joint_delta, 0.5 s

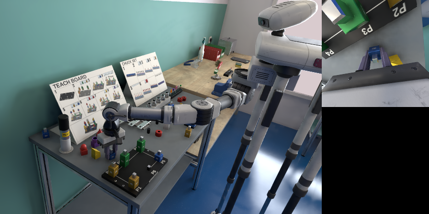R joints -71 89 94 52 88 86 44, 717 480 899, 0 0 -100, 42 91 0, 27. Torso joints 676. Base. Camera 304 1162 1579, 26 -85 -47, -93 -35 12

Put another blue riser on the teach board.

R492548477511475546497473 B500500500
